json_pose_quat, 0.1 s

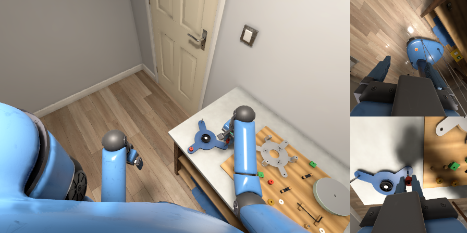R 522 -118 86, 0 0 -100, -49 -87 0, 19. L 264 287 110, 0 0 -100, 0 -100 0, 94. Base. Camera 98 22 836, 53 17 -83, 31 -95 0
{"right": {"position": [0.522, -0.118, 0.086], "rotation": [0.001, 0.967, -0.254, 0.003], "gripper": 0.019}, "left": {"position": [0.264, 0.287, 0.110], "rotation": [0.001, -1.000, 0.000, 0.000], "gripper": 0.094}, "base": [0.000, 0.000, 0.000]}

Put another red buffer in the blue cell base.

{"right": {"position": [0.523, -0.116, 0.085], "rotation": [-0.001, 0.967, -0.253, 0.002], "gripper": 0.000}}
